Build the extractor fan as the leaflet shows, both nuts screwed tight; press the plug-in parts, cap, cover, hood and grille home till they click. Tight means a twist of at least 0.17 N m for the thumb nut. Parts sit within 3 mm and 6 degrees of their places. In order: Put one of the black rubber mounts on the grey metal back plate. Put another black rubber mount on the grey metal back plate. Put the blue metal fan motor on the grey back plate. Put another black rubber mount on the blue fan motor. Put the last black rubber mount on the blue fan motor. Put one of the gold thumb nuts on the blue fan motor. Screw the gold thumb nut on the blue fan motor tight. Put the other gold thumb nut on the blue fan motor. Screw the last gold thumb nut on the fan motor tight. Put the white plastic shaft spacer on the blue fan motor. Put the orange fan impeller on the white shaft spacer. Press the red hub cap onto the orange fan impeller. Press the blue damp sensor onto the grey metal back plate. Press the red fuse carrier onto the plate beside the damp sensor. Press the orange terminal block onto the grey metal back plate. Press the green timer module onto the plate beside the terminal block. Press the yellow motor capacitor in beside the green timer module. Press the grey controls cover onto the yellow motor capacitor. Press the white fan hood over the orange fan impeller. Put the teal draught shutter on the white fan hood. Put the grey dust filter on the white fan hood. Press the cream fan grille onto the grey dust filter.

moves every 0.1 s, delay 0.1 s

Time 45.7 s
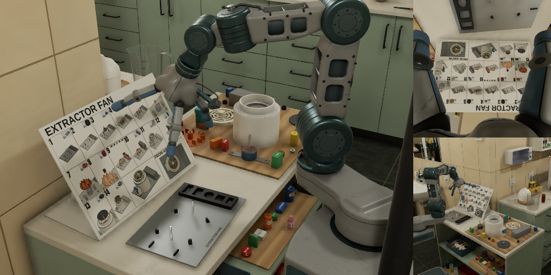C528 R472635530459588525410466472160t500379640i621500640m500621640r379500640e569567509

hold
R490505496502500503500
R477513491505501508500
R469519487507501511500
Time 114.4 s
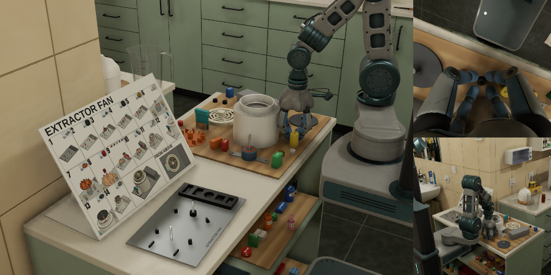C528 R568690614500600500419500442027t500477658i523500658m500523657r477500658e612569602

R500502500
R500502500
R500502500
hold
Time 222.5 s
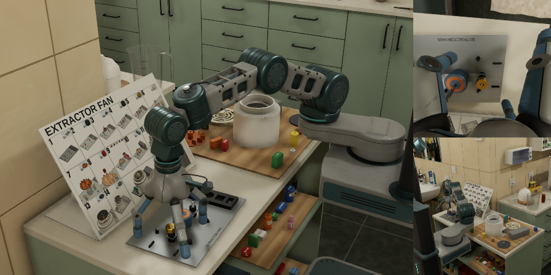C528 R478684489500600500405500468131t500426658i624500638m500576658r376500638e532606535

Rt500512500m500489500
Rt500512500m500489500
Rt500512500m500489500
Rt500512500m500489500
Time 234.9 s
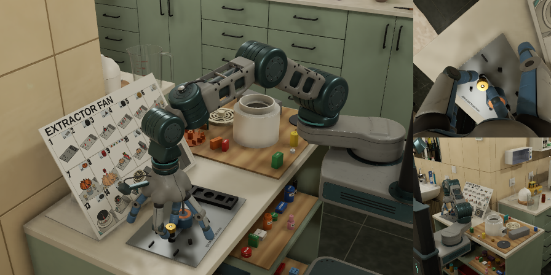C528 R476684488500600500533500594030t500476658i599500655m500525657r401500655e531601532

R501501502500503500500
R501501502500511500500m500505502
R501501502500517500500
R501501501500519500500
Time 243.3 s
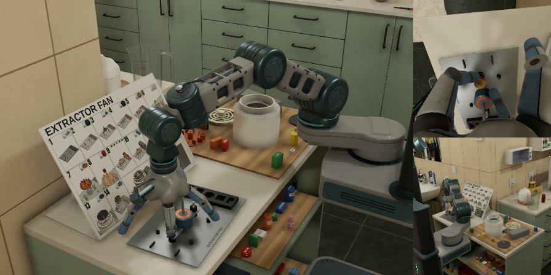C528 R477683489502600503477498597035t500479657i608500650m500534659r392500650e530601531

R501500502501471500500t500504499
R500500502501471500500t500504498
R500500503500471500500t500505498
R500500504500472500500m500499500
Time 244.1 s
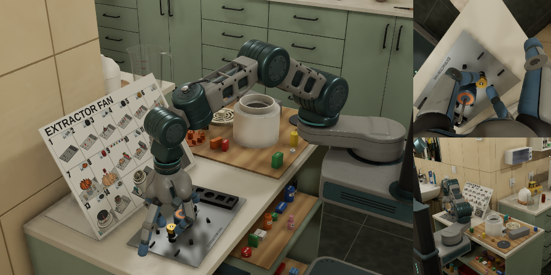C528 R478683488499600503411498546025t500480657i608500650m500524657r392500650e532600531

R498500504501471500500t500505498
R500500500499511500500
R500500500499524500500
Rt500505497
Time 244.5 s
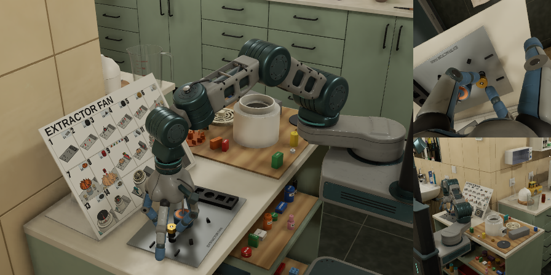C528 R478683488499600503403498526025t500481657i608500650m500524657r392500650e532599531

hold
hold
R498499501500508500500
R498499501500516500500
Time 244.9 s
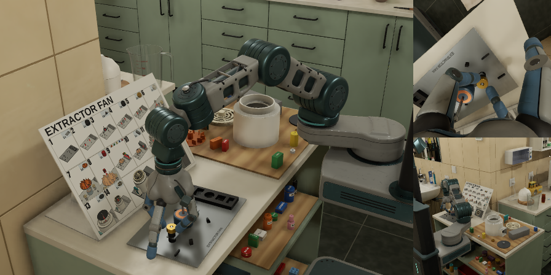C528 R478683488499600503406498535023t500482656i608500650m500524657r392500650e532599531

R498500500500520501500
R498500501500520501500t500503499
R498500501500520500500
R498500501500519500500
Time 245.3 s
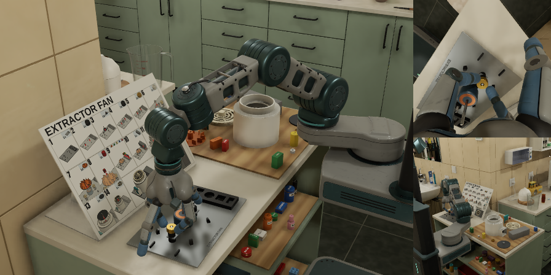C528 R478683488500600503418498557023t500482656i608500650m500524657r392500650e532599530

R498500501500512500500
hold
Rt500502500
hold
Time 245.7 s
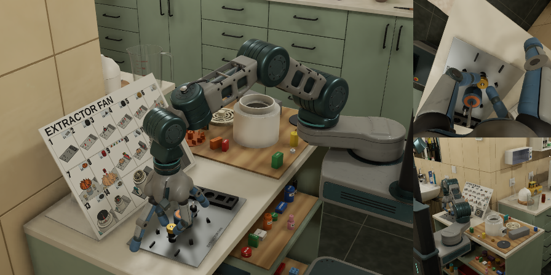C528 R478683488501600503429498571023t500482656i608500650m500524657r392500650e532599530

Rt500499501i516500488m500495500r484500488
Rt500498501
Rt500498501m500495500
R500500501t500502499i505500496m500498498r496500496
Rt500506497i499500502m500494496r501500501
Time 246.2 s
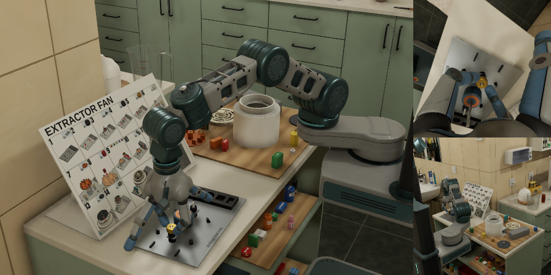C528 R478683488501600503430498571022t500480658i622500639m500521658r377500639e531599530

Rt500509496i494500505m500489494r506500505
Ri493500506r507500506
Ri493500505r507500505
Ri493500505r507500505
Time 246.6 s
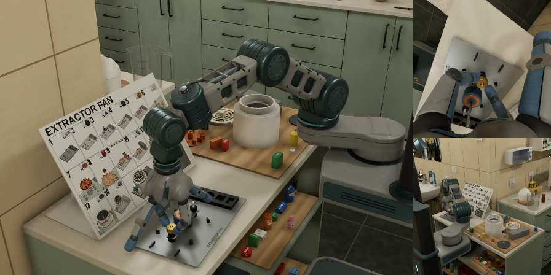C528 R478683488501600503430498571019t500481657i619500643m500520656r381500642e532599530

Ri493500505r507500505
Ri493500505r507500505
Ri493500505r507500505
Ri493500504r507500504
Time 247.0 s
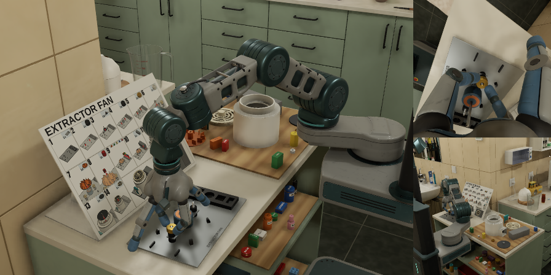C528 R478683488501600503430498571019t500481657i611500648m500520656r389500648e532599530

Ri493500504r507500504
Ri493500504r507500504
Ri493500503r507500503
hold
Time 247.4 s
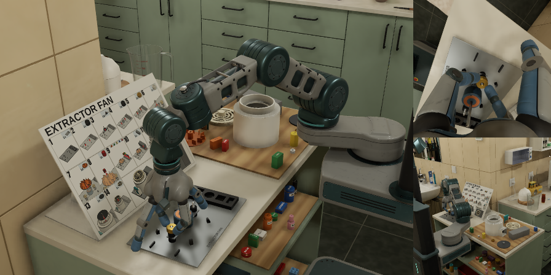C528 R478683488501600503430498571019t500481657i603500653m500520656r397500653e532599530

hold
hold
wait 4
R500499500500508500500
R499499500500521500500
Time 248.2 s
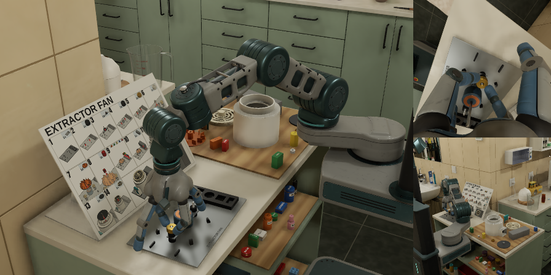C528 R478683488501600503430498571019t500481657i597500655m500520656r402500655e532599530

R499500500500530500500
R499500500500533501500
R499499500500533501500
R499499500500533500500
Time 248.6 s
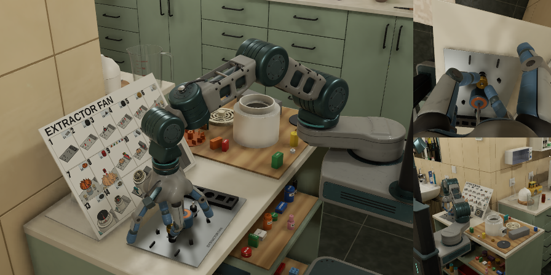C528 R477683488501600503462498592019t500482657i597500655m500520656r402500655e531599529

R498500500499533500500
R498500500499533500500
R499500500500533500500
R500500500500525500500
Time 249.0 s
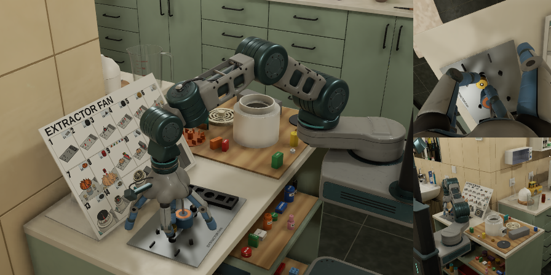C528 R477683488502600501511499599019t500482657i597500655m500520657r402500655e530598530

R500500500500512500500
hold
Rt500503499m500492497
Rt500502499i502500499m500493497r498500499
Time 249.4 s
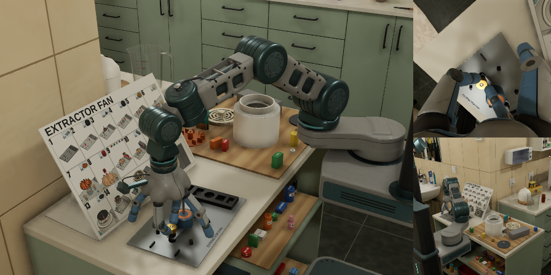C528 R477683488503600501533498594019t500483656i597500655m500520657r402500655e530597530

R500500500500500500500t500501499i501500500m500496498r499500500
Rt500501500i499500500m500499500r501500500
Rt500498500i499500500m500502500r501500500
Rt500498500i499500500m500502500r501500500
hold
Rt500498500i502500499r498500499
Rt500498500i504500499m500501500r496500499
Rt500498500
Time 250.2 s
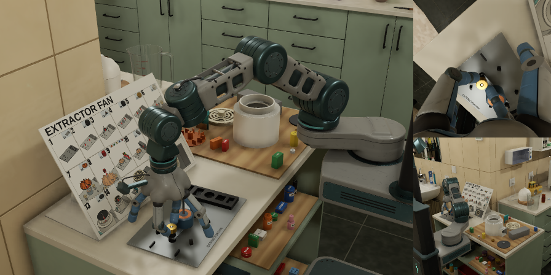C528 R477683488503600501533498594024t500480657i597500655m500523657r402500655e530597529

Rm500501499
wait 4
Rm500500501
hold
hold
hold
R500500500500494500500
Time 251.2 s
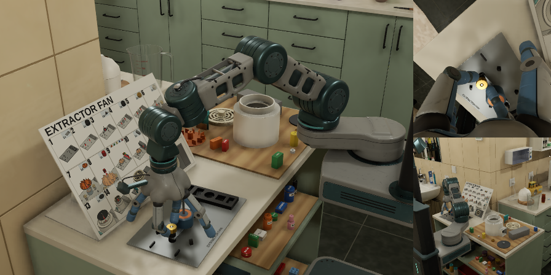C528 R477683488503600501533498594027t500478657i601500654m500524657r399500654e530597529

R501500501500482500500
R501500501500474500500
R501499501500471500500t500499500i509500494m500499500r491500494
R501500501500471500500i515500491r486500491
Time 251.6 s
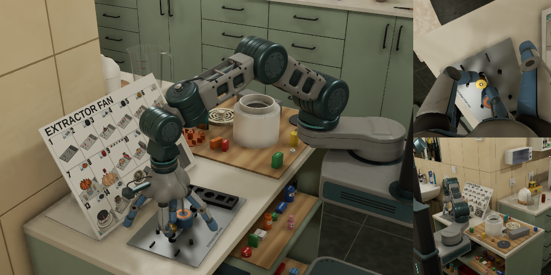C528 R477683489502600501506498600027t500478657i602500654m500524657r398500654e530598530

R501500502500472500500t500499501i516500489r486500491
R500500502500472500500t500499501i513500490r489500492
R500500501500471500500i508500493r491500493
R500500501500471500500
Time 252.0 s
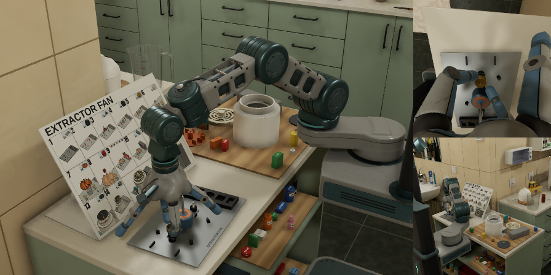C528 R477683489502600502463498593029t500476658i619500642m500523657r383500644e531598530

R500500500500478500500i502500498r496500497
R500500500500490500500
R501500500
hold
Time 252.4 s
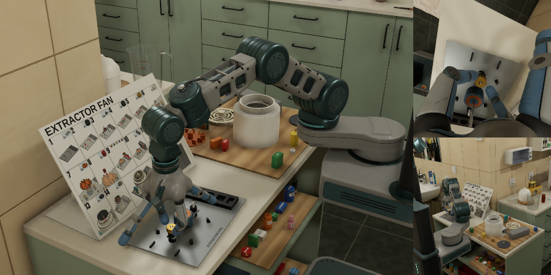C528 R477683489501600503441499581029t500476658i622500639m500523657r377500639e531598530

Rt500501499
Rt500500499
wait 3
Rt500504500i502500499m500496500r498500498
hold
Rt500499500m500496500
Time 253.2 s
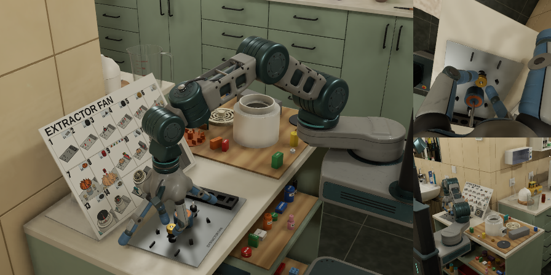C528 R477683489501600503441499581026t500477657i624500639m500522657r377500639e531598530

Rt500498500m500496500
Rm500496500
Rm500496500
Rm500499500
Rt500503499i499500501m500496498r501500501
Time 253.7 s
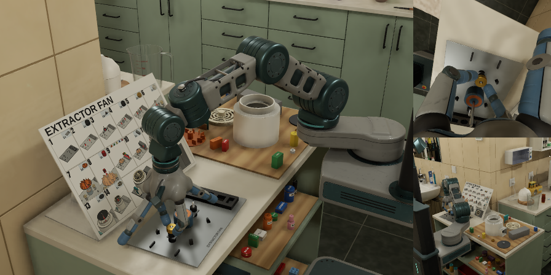C528 R477683489501600503441499581023t500476657i624500638m500517658r376500638e531598530

Rt500507497i496500503m500491495r504500503
Rt500508497i493500506m500488494r507500506
Rt500507497i493500506r507500506
Rt500507497i493500505r507500505
Ri493500505r507500505
Ri493500505r507500505
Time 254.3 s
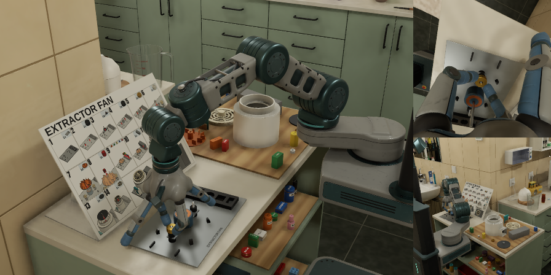C528 R477683489501600503441499581020t500477657i616500645m500516657r383500644e531598530

Ri493500505r507500505
Ri493500505r507500505
Ri493500504r507500504
Ri494500503r506500504
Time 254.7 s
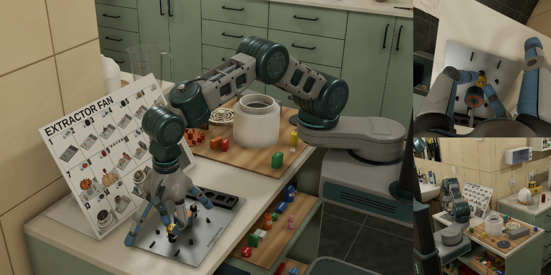C528 R477683489501600503441498581020t500478657i608500650m500516657r392500650e531598530

hold
Ri495500502r504500502
Ri495500503r500500499
hold
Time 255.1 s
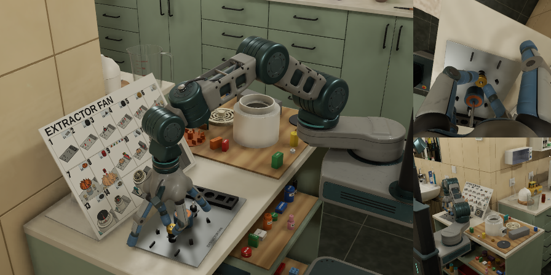C528 R477683489501600503441498581020t500478657i601500654m500516657r398500654e531598530

Rr502500501
Ri499500500r505500502
hold
hold
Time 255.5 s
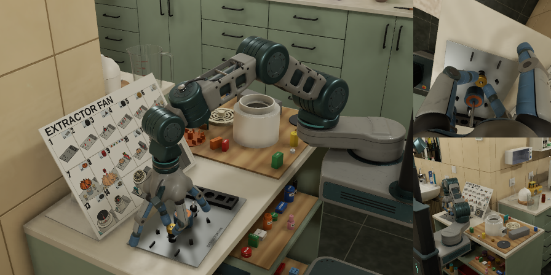C528 R477683489501600503441498581020t500478657i598500656m500516657r400500655e531598530

R500500500500506500500
R500500500500517500500
R500499500500526500500
R500499500500529500500
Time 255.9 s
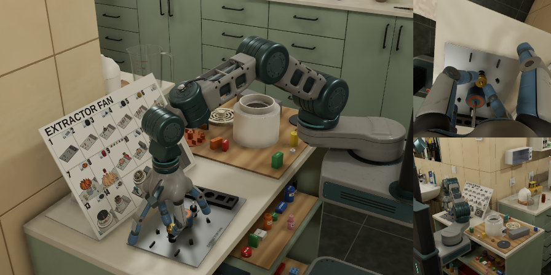C528 R477683489501600503451498587020t500478656i597500656m500516657r403500656e531598530

R500500500500529500500
R500500500500529500500
R500500500500529500500
R500500500500528500500
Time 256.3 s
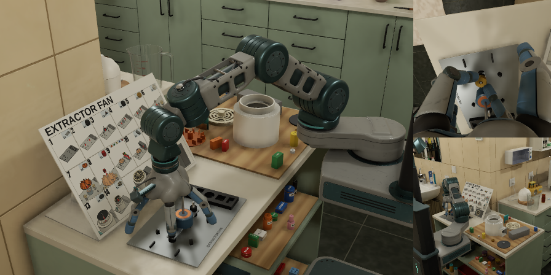C528 R477683489502600502492498600019t500478656i597500656m500516657r403500656e531597530

R500500500500528500500
R499500500500522500500
R499500500500511500500
hold
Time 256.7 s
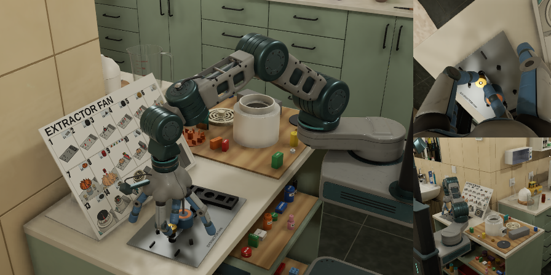C528 R477683489503600501531498595019t500478656i597500656m500516657r403500656e531596529

hold
R500500500500500500500t500504499m500491496
Rt500501500m500497499
Rt500499500m500501500
Rt500497500m500503500
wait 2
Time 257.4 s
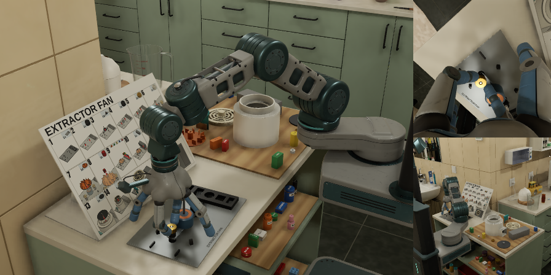C528 R477683489503600501534498594023t500477656i597500656m500518658r403500656e531596529

Rt500502500i502500499m500502500r498500499
Rt500504500m500501500
hold
hold
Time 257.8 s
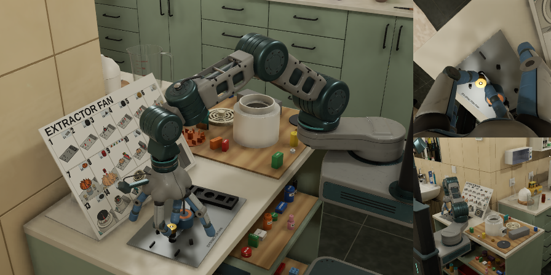C528 R477683489503600501534498594023t500478657i599500655m500520657r401500655e531596529

hold
Rt500502499
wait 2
Rt500502499
R500500501500498500500
R500500501500487500500
R501500500500476500500
R501500500500470500500
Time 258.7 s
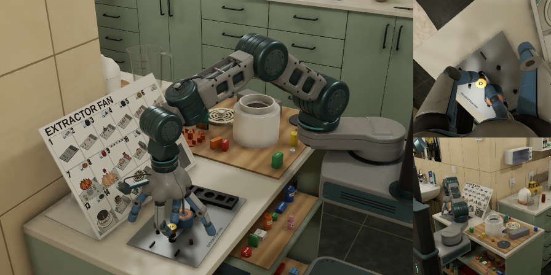C528 R477683489503600501526498597023t500478657i599500655m500520657r401500655e531596529

R501500501500469500500t500502499
R500500501500469500500t500502498
R500500501500469500500t500503498
R500500500500469500500
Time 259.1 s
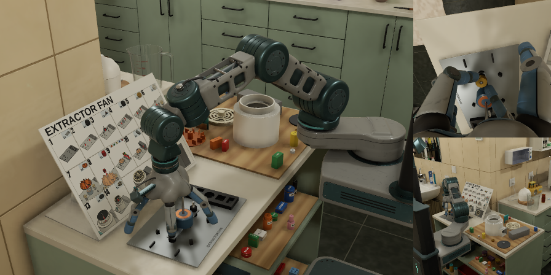C528 R477683489502600502481498598023t500478656i599500655m500520657r401500655e531596529

R501500500500469500500
R501500501500471500500
R500500501500482501500
R499500501t500502500
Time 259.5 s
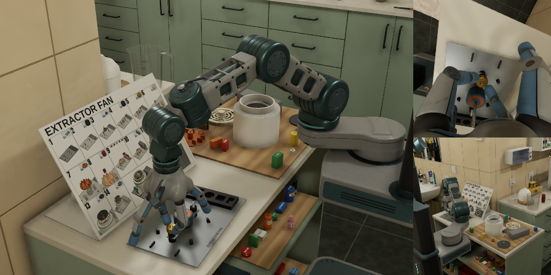C528 R478683489501600503440499580022t500479655i599500655m500520657r401500655e532597529

hold
hold
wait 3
R500500500t500497501i525500483m500495500r475500483
hold
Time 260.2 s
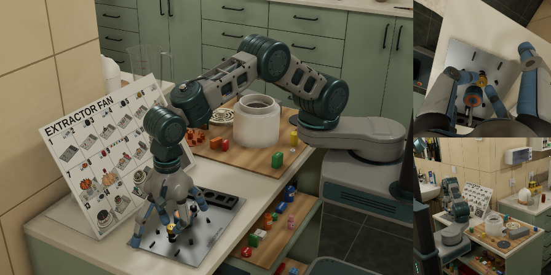C528 R478683489500600503435498576022t500479656i599500655m500520657r401500655e532596529

Rt500497501m500495500r480500486
Rt500501500i507500494m500498499
Rt500504498i499500501m500494496r500500501
Rt500507497i493500505m500490494r505500504
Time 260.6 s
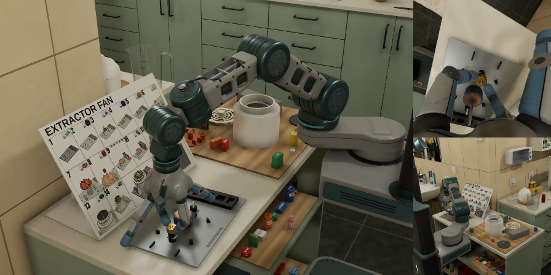C528 R477683489500600503436498577022t500476657i623500639m500517658r377500639e532596529

Rt500507497m500489494r507500506
Ri493500505r507500505
Ri493500505r507500505
Ri494500504r507500505
